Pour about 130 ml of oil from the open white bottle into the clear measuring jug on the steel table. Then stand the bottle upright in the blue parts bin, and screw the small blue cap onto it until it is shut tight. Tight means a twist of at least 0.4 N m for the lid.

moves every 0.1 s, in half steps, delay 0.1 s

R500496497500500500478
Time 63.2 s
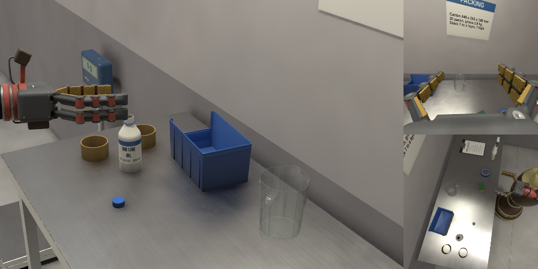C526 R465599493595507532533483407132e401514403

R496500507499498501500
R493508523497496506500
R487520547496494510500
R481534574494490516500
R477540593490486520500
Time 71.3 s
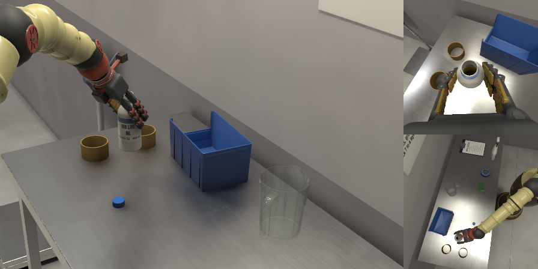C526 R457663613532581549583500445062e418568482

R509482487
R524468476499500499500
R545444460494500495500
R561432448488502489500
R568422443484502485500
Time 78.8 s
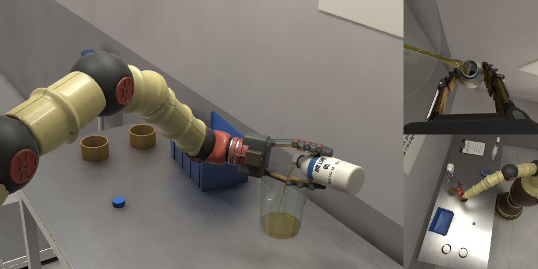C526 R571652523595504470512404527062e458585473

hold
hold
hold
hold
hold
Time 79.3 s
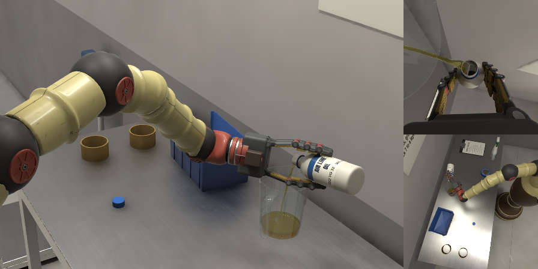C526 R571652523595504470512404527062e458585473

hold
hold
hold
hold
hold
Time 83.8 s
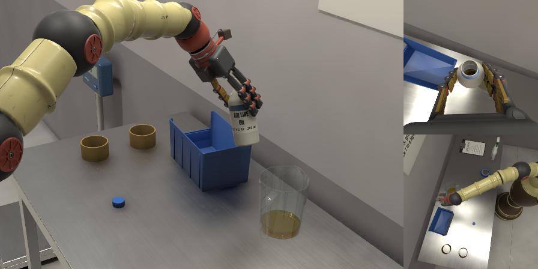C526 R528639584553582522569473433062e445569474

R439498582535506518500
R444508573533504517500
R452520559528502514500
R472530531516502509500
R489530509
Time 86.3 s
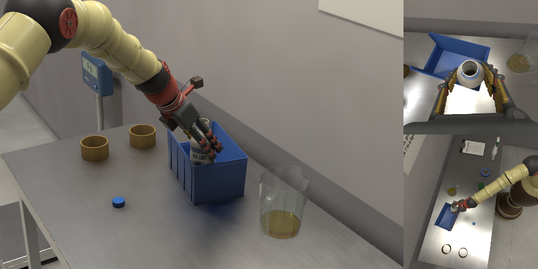C526 R507665570546581537562500421062e437554464

R484496431499508501500
R483496433497508500500
R485496440497508500500
R488496451
R493496464500504500500
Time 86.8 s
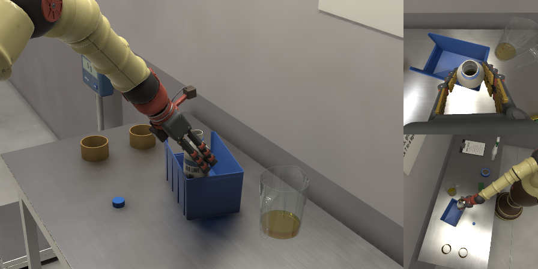C526 R503665556548581534557500418062e434546456

R495496476
hold
R498496496
hold
R498496496
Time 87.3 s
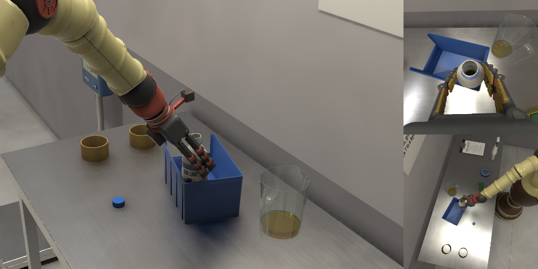C526 R503665554548581533557500418062e434545454

R499494499
R501496511
R503502530
R505514554
R506526568
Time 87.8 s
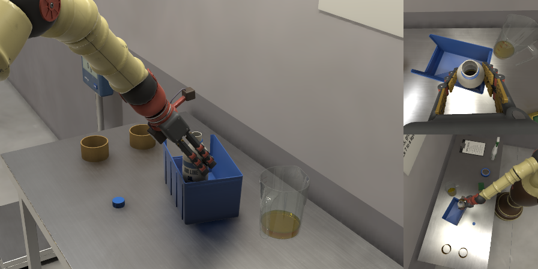C526 R504667560548581533556500417062e435549459

R504546552
R501560525
R499548504
R497524497
R497508494
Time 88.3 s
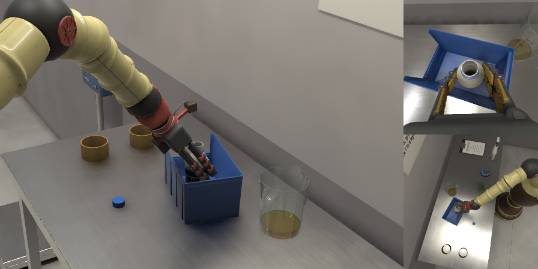C526 R505680568548581533557500418062e437560467

R498504496
hold
hold
hold
R498498496501500499518
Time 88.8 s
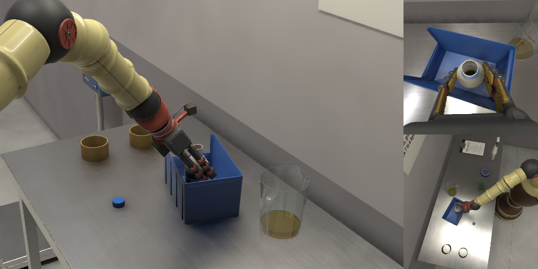C526 R504680568548581533557500418062e437561467

hold
hold
hold
hold
R500498497
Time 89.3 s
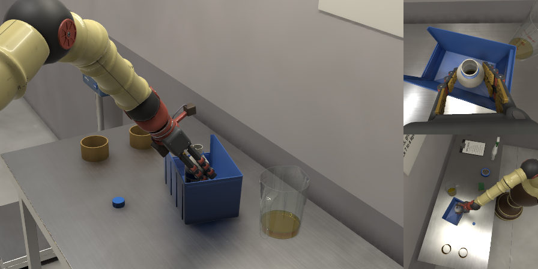C526 R504681568549581533557500418072e437561467

hold
hold
R497486494
R495472493
R491446492
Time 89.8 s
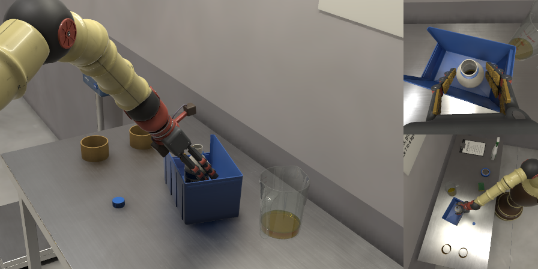C526 R504677568549581533557500418080e437559466

R487422488
R481402488
R474398487499500501500
R453422489496500504478
R423460492492498509500
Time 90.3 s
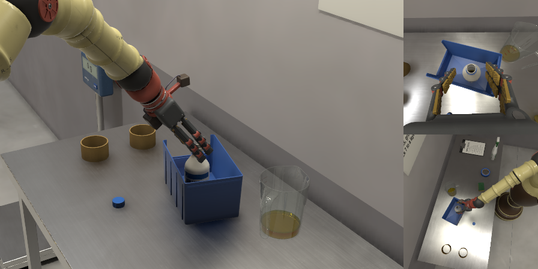C526 R496656565547582533557500418080e431546458

R402496495489496515500
R397514498485494519500
R397526498484494523500
R398536496480496528500
R404546496477496531500
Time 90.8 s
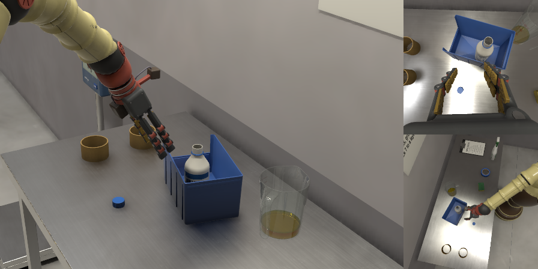C526 R470662565530593522560500420060e424545461

R411558497476494532500
R426572495476494532500
R442578496475494534500
R459570495479496529500
R474550496485498522500
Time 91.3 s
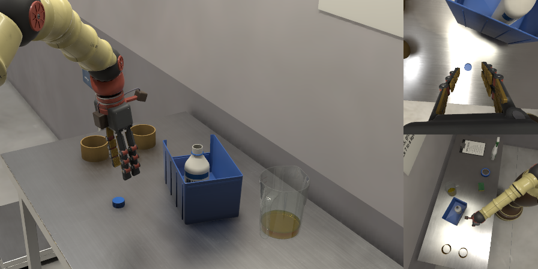C526 R454680565504600502563499423058e426559473

R484526494491498513500
hold
hold
hold
hold
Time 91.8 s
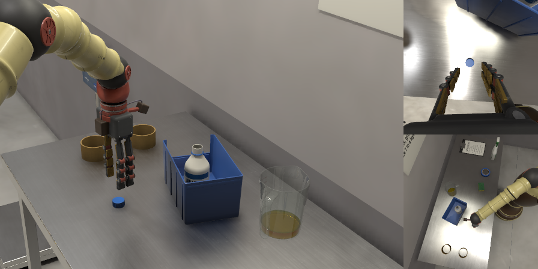C526 R453683565500600500564500423058e427563475

hold
hold
R500498500
hold
hold
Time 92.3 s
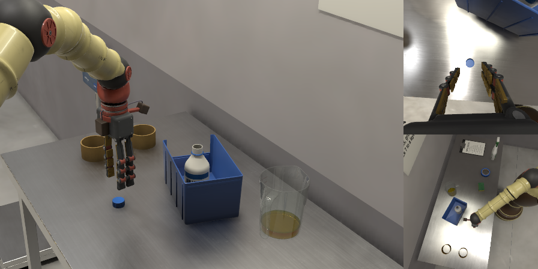C526 R453683565500600500564500423058e427564476

hold
R500510497
R499530499
R499554499
R499564501
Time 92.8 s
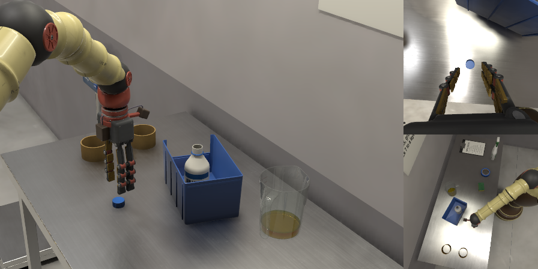C526 R453691566500600499564499423058e428567478

R500556497
R500536497
R500516497
R498508496
hold
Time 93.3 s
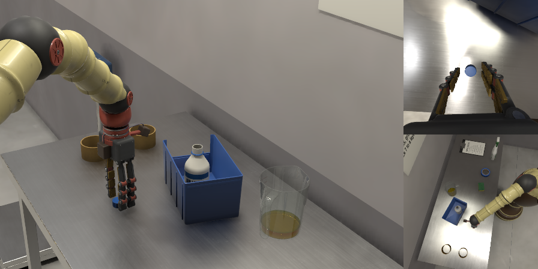C526 R453699566500600500564500423058e428573480

hold
R500496497501500501460
hold
hold
hold
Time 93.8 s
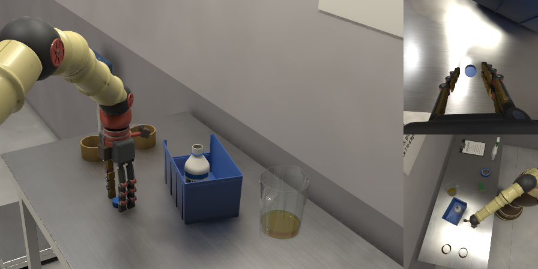C526 R453700566499600500564500423055e429573480

hold
hold
hold
hold
hold
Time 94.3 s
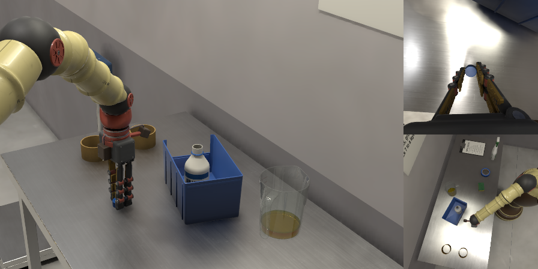C526 R453700566499600500564500423030e428573480

hold
hold
hold
hold
hold
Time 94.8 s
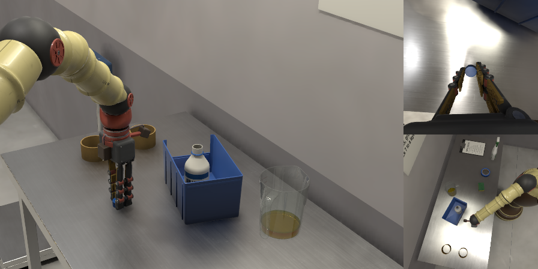C526 R453700566499600500564500423030e428573480

hold
hold
R497494497
hold
hold
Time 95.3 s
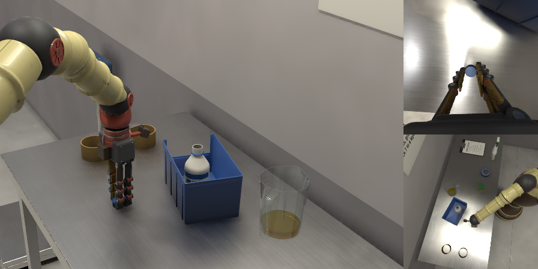C526 R453700566500600500564500423030e428573480

hold
R500480497
R501462496501500499500
R506430497506500497500
R508412494508498494500
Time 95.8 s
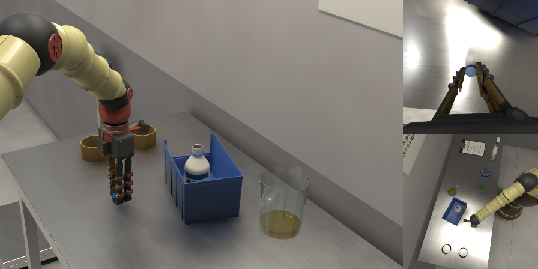C526 R454690566501600503564501423030e428568478

R518396495512496492500
R527398495512496492500
R535400494512496492500
R538402494512496492500
R545406492514498491500
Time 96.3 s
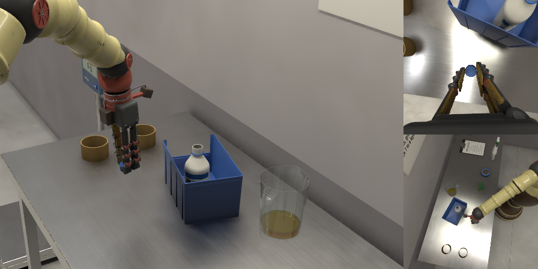C526 R462665565508599515567506426030e427550466

R555410490514498491500
R569424490514496491500
R582438488514496491500
R591458486514496491500
R597470483514498491500
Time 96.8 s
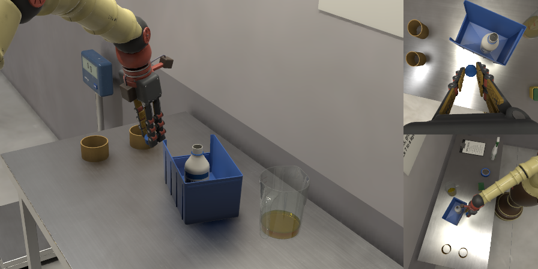C526 R482650562515595527570509429030e432541455

R594488483514498491500
R584500485512498492500
R562508489510498492500
R539506493
R517502494503500497500
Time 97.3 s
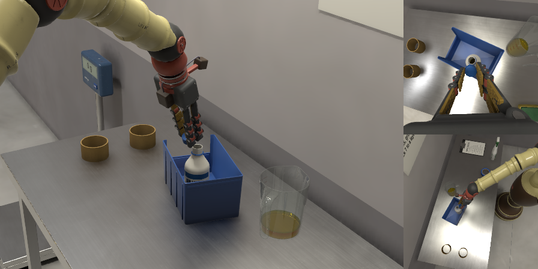C526 R500650560519592535572511431030e439542452

hold
hold
hold
R501502501
R503510506
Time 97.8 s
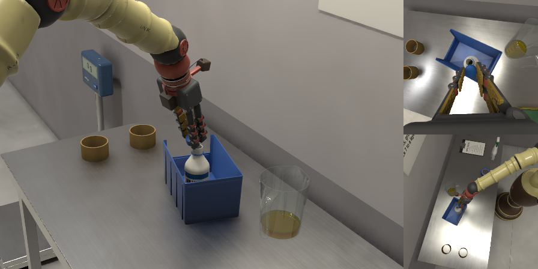C526 R500651560520592535572511431030e439542452

R505522513
R506524517
R509520517
R508510512
R506502508
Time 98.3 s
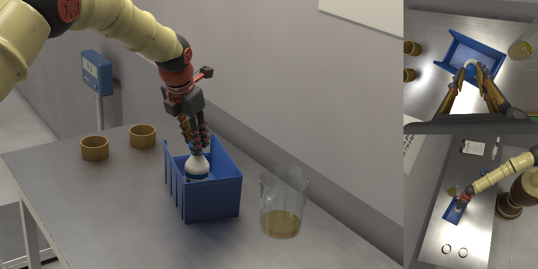C526 R502657565519592535572511431030e442547457

R505498507499500501500
R505498507489500506500
R503498506479500511500
R502502504474500514500
R503500503472500515500
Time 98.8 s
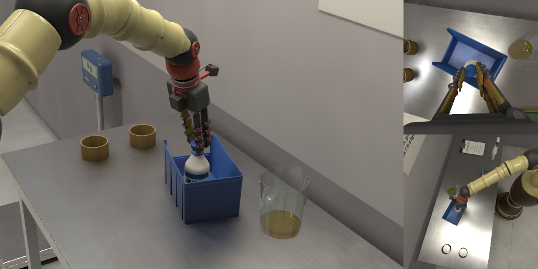C526 R503658567512597521571506430030e445556463

R501500501472500515500
R501500501472500515500
R499504499477500514500
R498508496483500509500
R498508493490500505500
